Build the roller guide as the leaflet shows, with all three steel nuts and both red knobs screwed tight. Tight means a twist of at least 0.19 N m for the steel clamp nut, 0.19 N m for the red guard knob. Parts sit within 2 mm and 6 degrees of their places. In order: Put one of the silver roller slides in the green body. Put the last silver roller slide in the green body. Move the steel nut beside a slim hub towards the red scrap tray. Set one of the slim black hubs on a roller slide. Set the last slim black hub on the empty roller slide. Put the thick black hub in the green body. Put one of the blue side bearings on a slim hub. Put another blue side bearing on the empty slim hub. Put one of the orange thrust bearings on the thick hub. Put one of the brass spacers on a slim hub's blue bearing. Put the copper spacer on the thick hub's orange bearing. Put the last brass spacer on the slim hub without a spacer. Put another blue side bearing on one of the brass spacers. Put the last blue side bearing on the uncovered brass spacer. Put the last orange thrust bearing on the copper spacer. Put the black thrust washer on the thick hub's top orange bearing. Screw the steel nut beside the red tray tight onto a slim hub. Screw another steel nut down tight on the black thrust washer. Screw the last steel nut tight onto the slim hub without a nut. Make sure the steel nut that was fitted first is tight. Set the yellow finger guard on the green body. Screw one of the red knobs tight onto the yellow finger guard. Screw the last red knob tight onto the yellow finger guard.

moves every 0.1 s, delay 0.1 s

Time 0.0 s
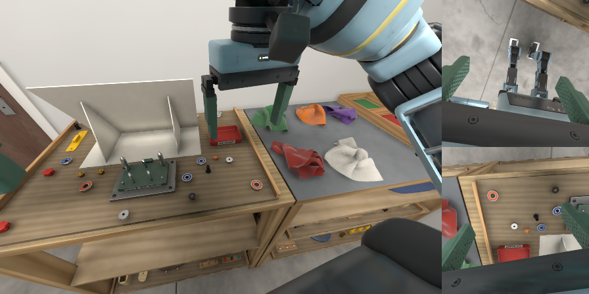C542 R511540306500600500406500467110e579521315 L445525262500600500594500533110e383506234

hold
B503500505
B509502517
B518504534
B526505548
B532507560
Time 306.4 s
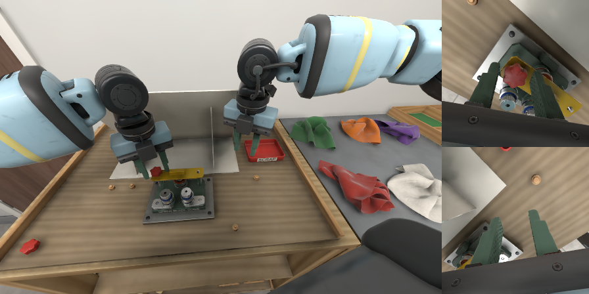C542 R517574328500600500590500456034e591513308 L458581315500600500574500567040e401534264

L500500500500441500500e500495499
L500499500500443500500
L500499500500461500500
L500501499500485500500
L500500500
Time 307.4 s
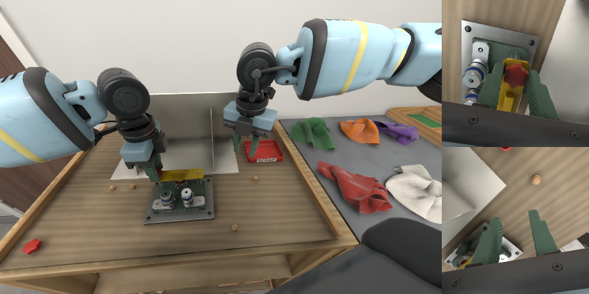C542 R516575328500600500590500456034e591513309 L458582315500600500494500600026e401534264

L500500500500501500500
L500500500500518500500
L500500500500540500500
L500500500500551500500e498502499
L500500500500553500500
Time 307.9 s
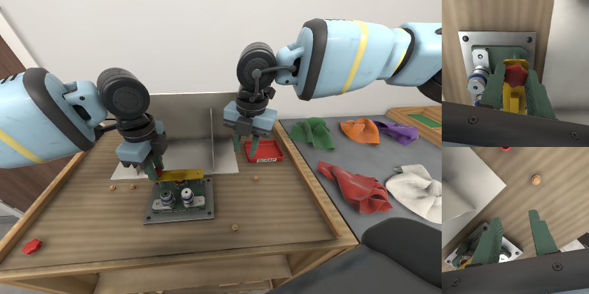C542 R516575328500600500590500456034e591513309 L458582315500600500532500595025e401535264

L500500500500553500500
L500500500500554500500e500502500
L500500500500554500500
L500500500500554500500
L500500500500553500500
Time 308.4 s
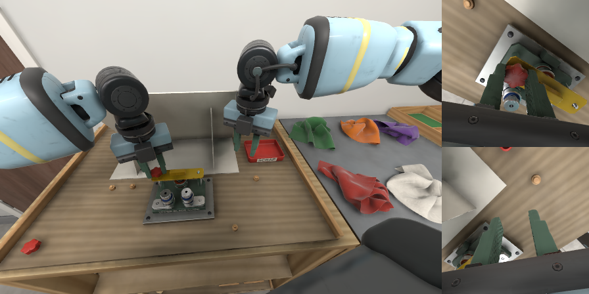C542 R516574328500600500590500456034e591513308 L458582315500600500597500523025e401536264

L500500500500554500500e501501501
L500500500500555500500
L500500500500555500500
L501500500500555500500e500501500
L501500500500554500500
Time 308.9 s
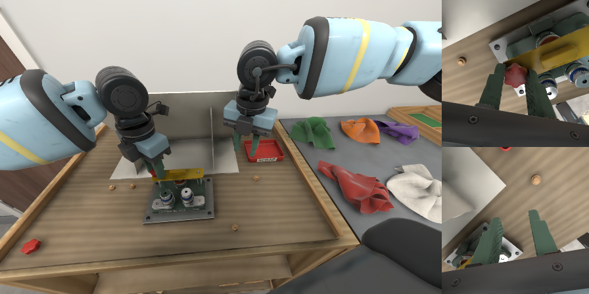C542 R516574328500600500590500456034e591513308 L458581315501600500571500430026e401537264

L500500500500555500500
L500500500500555500500
L500500500500554500500e500500500
L500500500500555500500
L499500500500554500500
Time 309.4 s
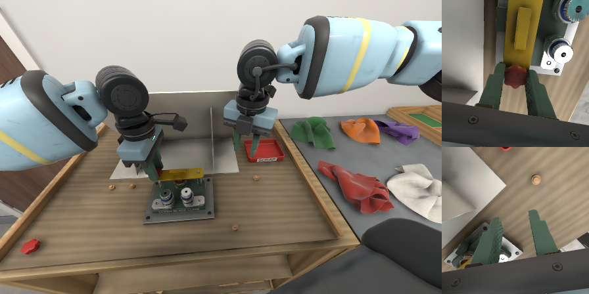C542 R517574328500600500590500456034e591513308 L459581315500600500478500402026e401538264

L500500500500553500500e499500499
L500500500500537500500
L500500500500516500500
hold
hold
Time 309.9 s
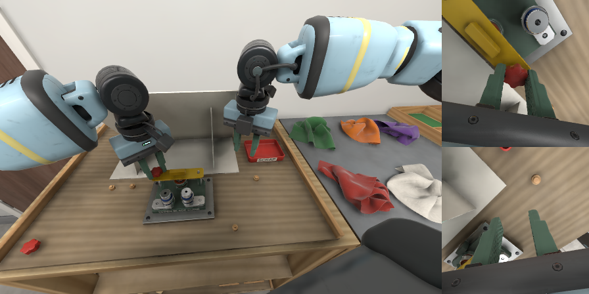C542 R517574328500600500590500456034e591513308 L458581315500600499425500434026e401538264

L500500500500520500500
L500500500500536500500
L500500500500526500500
L500500500500510500500
hold
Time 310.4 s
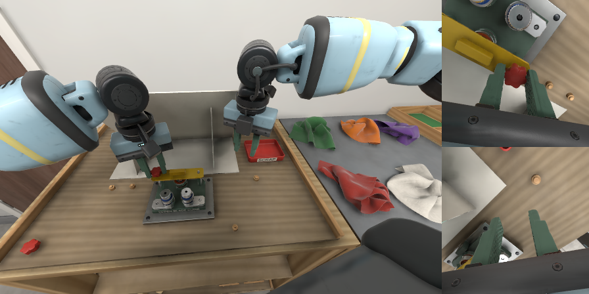C542 R517574328500600500590500456034e591513308 L458581315500600499407500463026e402539264

hold
L500500500500500500515
L500500500500500500514
hold
L500500500
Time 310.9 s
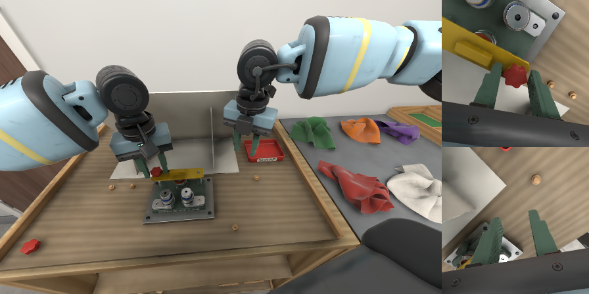C542 R517574328500600500590500456034e591513308 L458581315500600499407500464040e402539264

L500500500500497500500
L500500500500481500500
L500500500500467500500e499497499
L500500500500475501500
L500500500500491501500
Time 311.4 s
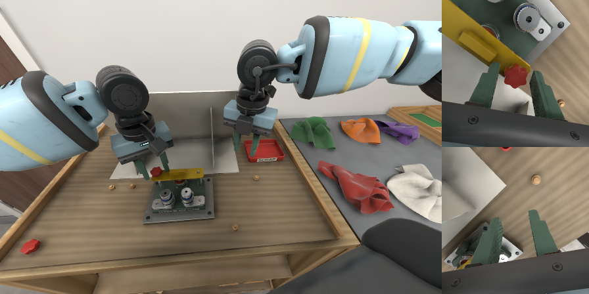C542 R517574328500600500590500456034e591513308 L458581315500600499422500437040e402539264

hold
hold
L500500500500500499504
hold
hold
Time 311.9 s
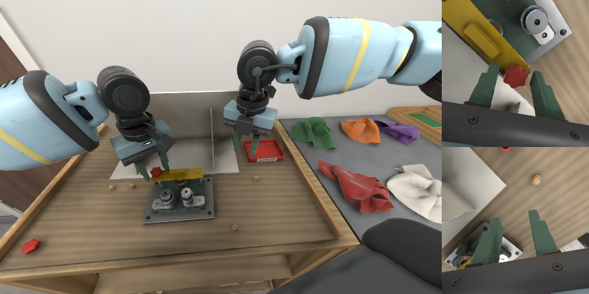C542 R517574328500600500590500456034e591513308 L458581315500600499424500434044e401539264

hold
R507500500 L500494500
R518500499 L500484500
R532500499 L495479497500497501500
R545501500 L487480492500491501500
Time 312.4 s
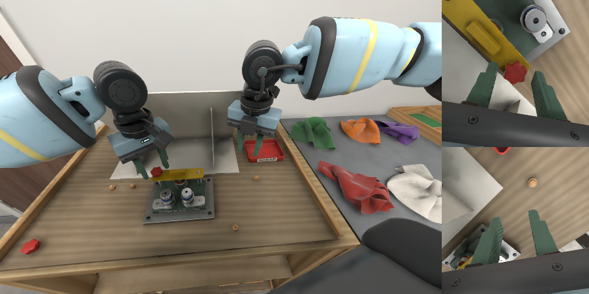C542 R522574328500600500590500456034e598514306 L458577315500600499425500434044e402536264

R552501500 L474487485500482500500
R553500499 L461498477500474500500e464498472
R554500499e543524475 L452506473500468500500
R554500500 L452508474500467500500
R557501501 L454510475499466500500
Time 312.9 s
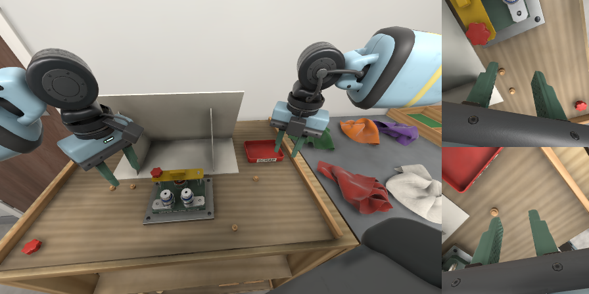C541 R550575328499600500590501456034e623526293 L439575304500600500460500408044e384537249

R557499501 L456508476500466500500
R556500500 L456510475500466500500
R555499499 L456510474499466500500e475503458
R547499498 L455511474499466500500
R537500499 L454512475500466500500
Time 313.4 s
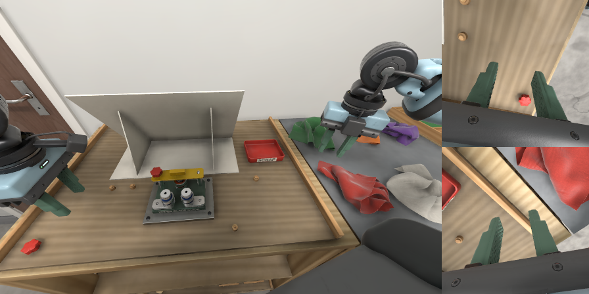C542 R581574327499600500590501456034e637538276 L415579290500600500524500403044e369539226

R523499500 L455513476500469500500
R510499500 L458512477499473500500
L469513483499480500500
L482516491500487501500
L492514496500493501500
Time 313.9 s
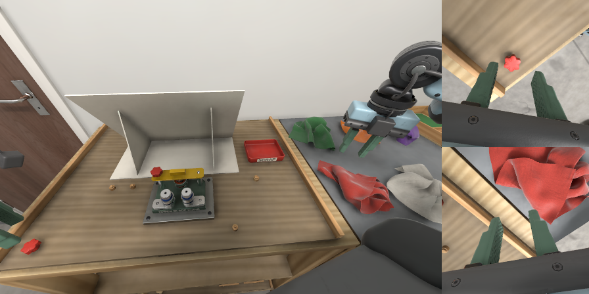C542 R589574327500600500590500456034e639540272 L394587279501600500567500426044e363543209

L498507499
hold
L500500500500500500500
hold
L500505499
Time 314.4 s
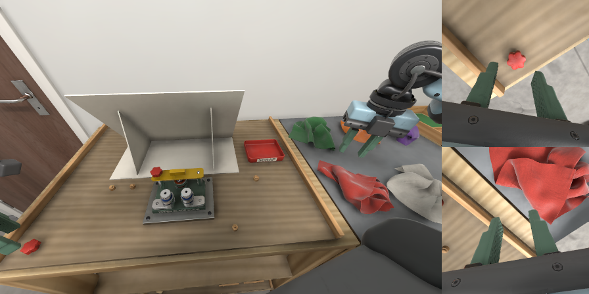C542 R589574327500600500590500456034e639540272 L393589278500600500570500429044e363544208

L500515499
L500522498e500503498
L501524499
L501520500
L500516500
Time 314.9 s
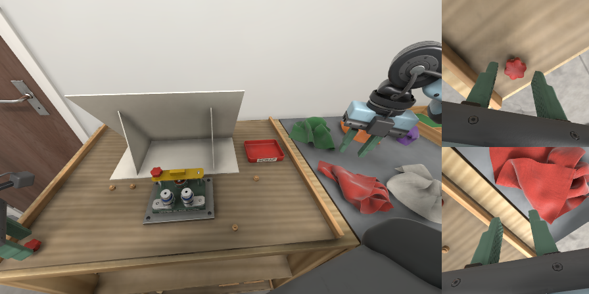C542 R589574327500600500590500456034e639540273 L393600278500600500570500429044e363547207

L500509500
L500504500
hold
hold
L500500500500500500460
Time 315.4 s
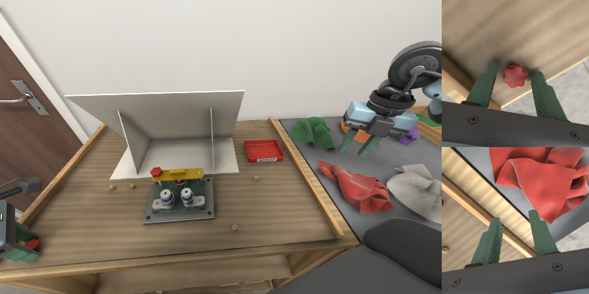C542 R589574327500600500590500456034e639540273 L393602278500600500570500429044e363548207

L500500500500500500460
L500500500500500500464
hold
L500498500
L500487500
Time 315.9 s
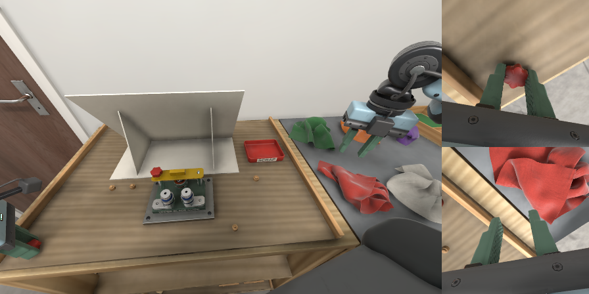C542 R589574327500600500590500456034e639540272 L393602278500600500570500429025e363547207

L503476501500498500500
L516471506499489500500
L532471512499480500500
L545475518500473500500e510489539
L552480522500468500500e515487546
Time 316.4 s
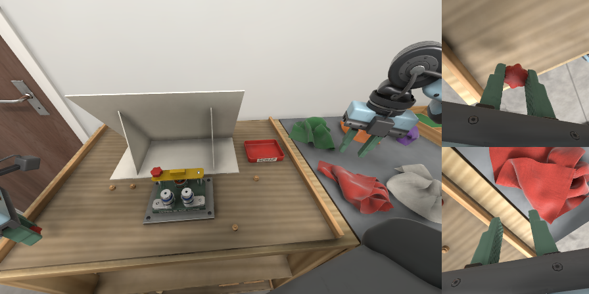C542 R589574327500600500590500456034e639540273 L406588283500600500587500450025e366543218

L554485523500465500500
L555487524500463499500
R500501500 L553489524500462499500
L553487524500461500500e531486545
L553485524500462500500
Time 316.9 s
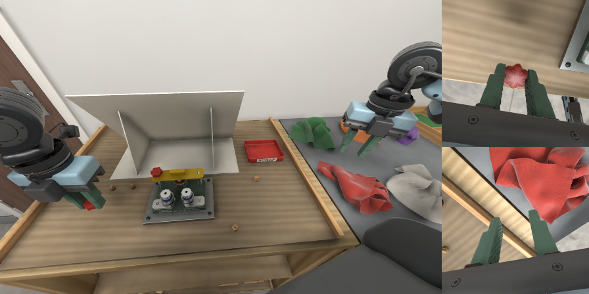C542 R589574327500600500590500456034e639540273 L435581296500600499599500517025e379537244

L553485523501462500500
L552486523501463500500
L554487523500463500500
L557486524500463500500e549484532
L558485524501464500500e552482526
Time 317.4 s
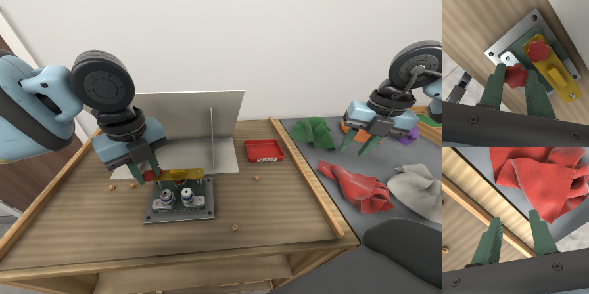C542 R589574327500600500590500456034e639540273 L465573309500600499564501577025e404530264

L554487523501468500500e553484522
L546493520501474500500
L529502514501483499500
L513513506501490499500
L503512502
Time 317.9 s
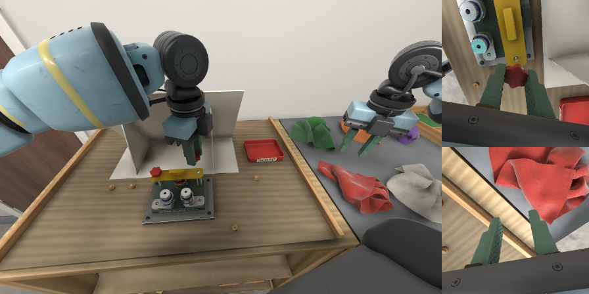C542 R589574327500600500590500456034e639540273 L485571317500600499527500596025e423526272

L500505501
L500501500
hold
hold
hold
L500508499
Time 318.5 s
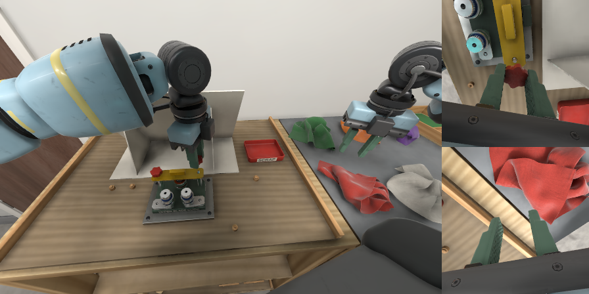C542 R589574327500600500590500456034e639540272 L485573317500600500526500596025e423527272

L500516499
L499517499
L499513500
L500510500
L500507499
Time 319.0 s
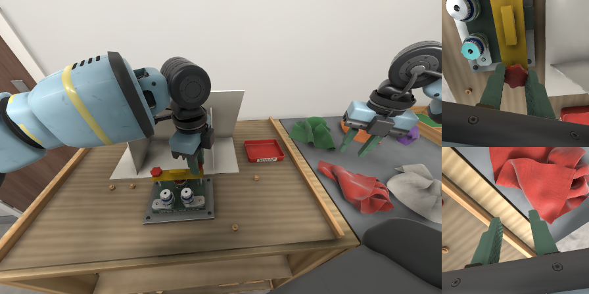C542 R589574327500600500590500456034e639540272 L485580317500600500527500596025e422531273

L500504500
R500500500
hold
hold
L499502499500522500500
L499502499500545500500e499501500
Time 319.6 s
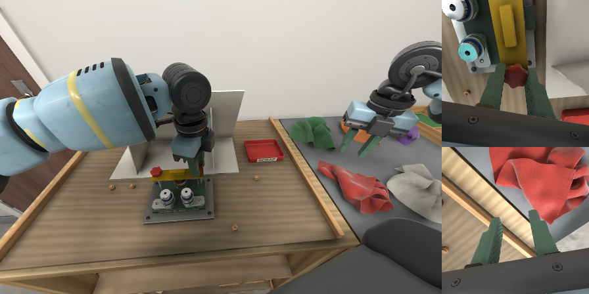C542 R589574327500600500590500456034e639540272 L485581317500600500539500592025e422532273

L499502499500554500500
L500502499500555500500
L500502499500555500500
L499502499500555500500e499502500
L499502499500555500500
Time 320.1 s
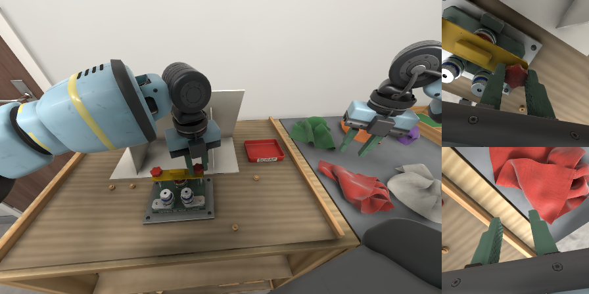C542 R589574327500600500590500456034e639540272 L485581317500600500599500516025e422533273

L499502499500556500500
L499502499500555500500
L500502499500554500500e501503501
L500502500500555500500
L500503500500555500500
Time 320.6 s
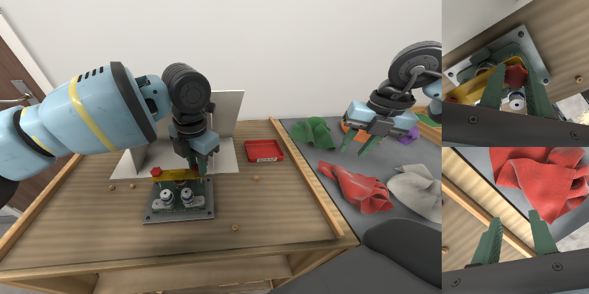C542 R589574327500600500590500456034e639540273 L485581317501600500564500424025e422535273

L500502500500555501500e502502501
L500502500500555500500
L500502500500554500500
L500502500500555500500e500501500
L500502500500555500500
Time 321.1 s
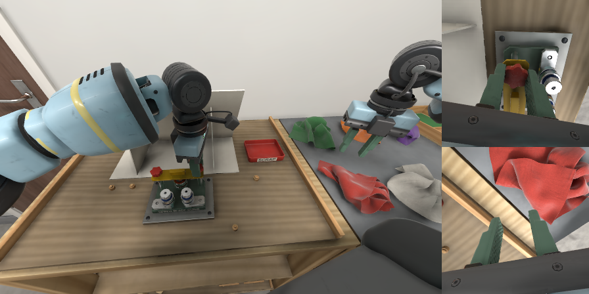C542 R589574327500600500590500456034e639540273 L485581317500600500468500405025e422536274

L500502500500555500500
L500500500500555500500e500501500
L500498500500551500500
L500497500500532500500
L500497500500511500500
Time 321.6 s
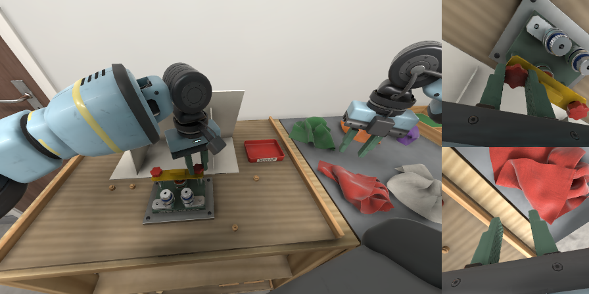C542 R589574327500600500590500456034e639540272 L485581317500600500407499464025e423537274

hold
hold
L500497500500500499515
hold
hold
hold
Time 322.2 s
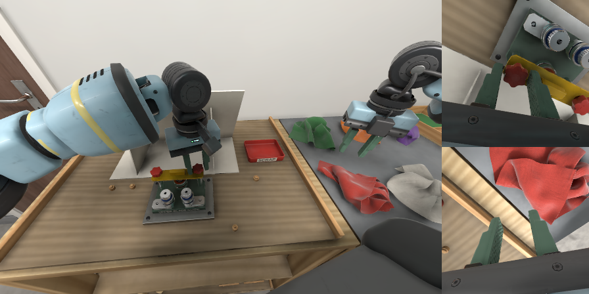C542 R589574327500600500590500456034e639540273 L485580317500600500406500466040e422537274

L500501500500496501500
L500501500500477501500
L500501499500456500500e500496500
L500501499500446500500
L500501500500444500500
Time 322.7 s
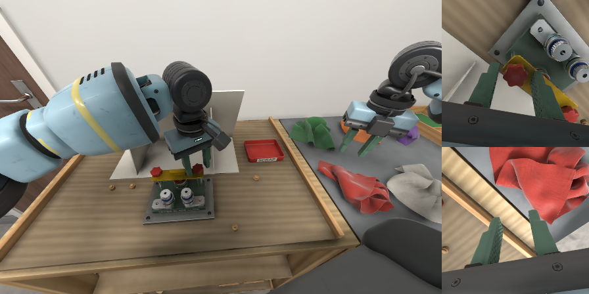C542 R589574327500600500590500456034e639540272 L485580317500600500430500429040e422536273

L500501500500443500500
L500500500500445500500e499496499
L500500500500444500500
L500500500500444500500
L500501499500444500500e500497500
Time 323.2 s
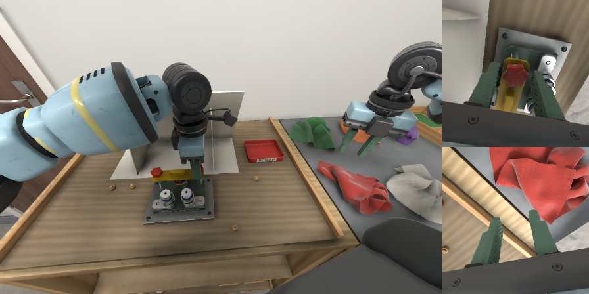C542 R589574327500600500590500456034e639540273 L485581317500600500528500404040e422536274

L500500499500444500500
L500500500500443500500
L500500500499444500500e501497500
L500500500500444500500
L500500500500445500500
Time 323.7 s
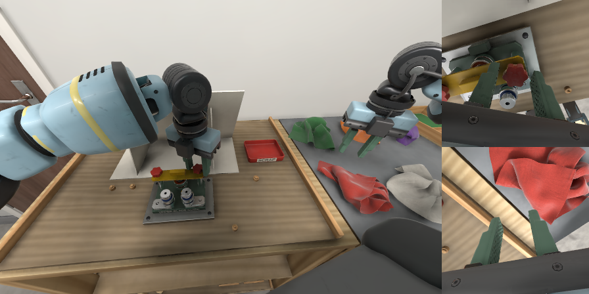C542 R589574327500600500590500456034e639540272 L485581317500600499598500478040e422534273

L500500500500444500500e499496499
L500500500500444500500
L500500500500444500500
L500500500500445500500e498494498
L499500500500444500500
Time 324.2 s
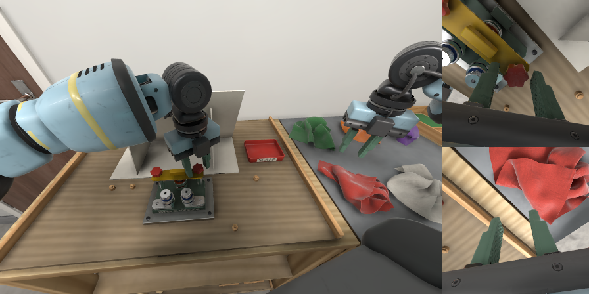C542 R589574327500600500590500456034e639540273 L485581317500600500567500574040e422532273

L500499500500444500500
L500500500500444500500e501495500
L500500501500448500500
L500500500500468500500
L500500500500489500500
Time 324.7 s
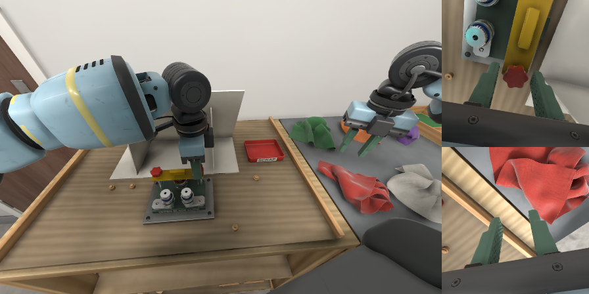C542 R589574327500600500590500456034e639540273 L485580317500600500475500597040e422529272

hold
hold
L501500500500500500460
hold
hold
hold
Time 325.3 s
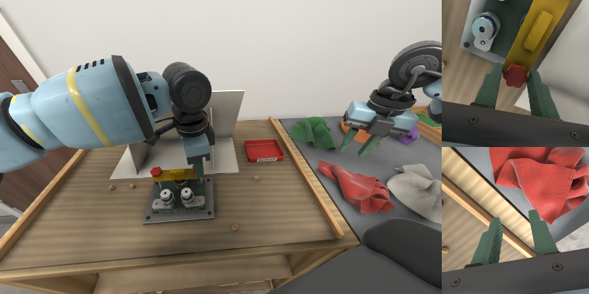C542 R589574327500600500590500456034e639540272 L485580317500600500471500596026e422529272

L500500500500504500500
L500500500500524500500
L500501499500544500500e499502500
L500501499500553500500
L500501499500555500500
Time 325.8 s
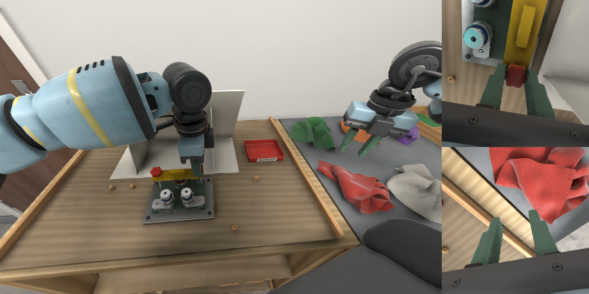C542 R589574327500600500590500456034e639540272 L485580317500600500515500599025e422530273

L500500499500556500500e499503500
L500500499500556500500
L500500499500556500500
L500500499500556500500
L500500499499555500500e500502500
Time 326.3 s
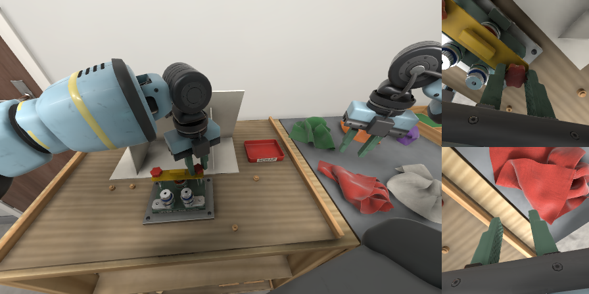C542 R589574327500600500590500456034e639540272 L485581317500600500593500536025e422533273

L500500499499556500500
L499500499500556500500
L499500499500556500500e499502500
L500500499499555500500
L500500499499555500500
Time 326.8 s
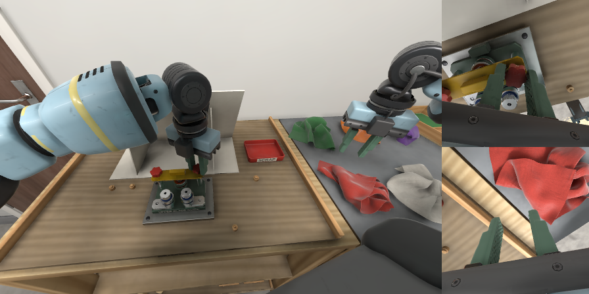C542 R589574327500600500590500456034e639540272 L485581317500600500578500437025e422535273

L500500499500556500500
L500500499500556500500e498501499
L500500499499556500500
L500500499499555500500
L500500499500555500500e501501501
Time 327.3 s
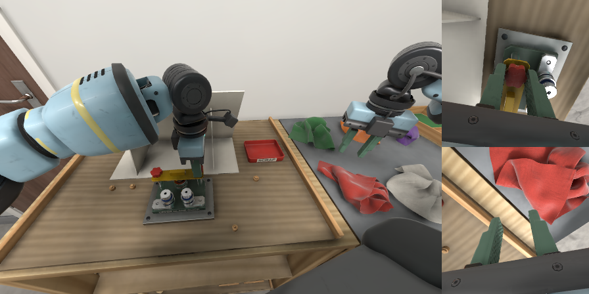C542 R589574327500600500590500456034e639540272 L485581317500600500483500401025e422537274

L500500499500555500500
L500500499500556500500
L500500499500552500500e500499500
L500500499499533500500
hold
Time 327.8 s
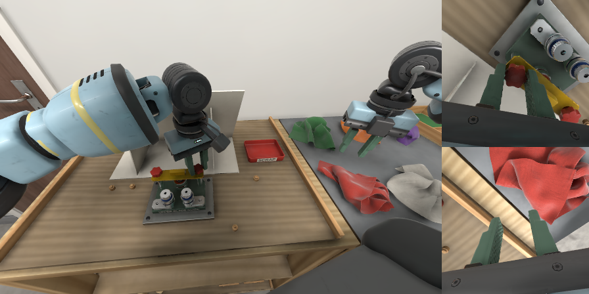C542 R589574327500600500590500456034e639540272 L485581317500600500409500459025e422537273

L500500499500502500500
hold
hold
L500500499500499500514
hold
